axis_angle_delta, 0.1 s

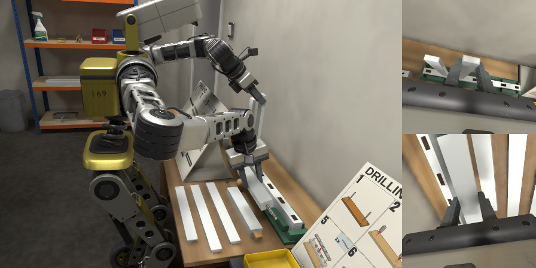R 374 -347 111, 31 1 -95, -95 -1 -31, 35. L 450 -154 304, 71 1 -70, 1 -100 0, 29. Base. Camera 43 -1019 588, 22 88 -41, 98 -21 5

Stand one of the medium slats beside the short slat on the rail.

right position: 0.0 0.0 0.0; gripper: 2.6
left position: 0.0 0.0 -0.6; gripper: 1.9
base: 0.0 0.0 0.0
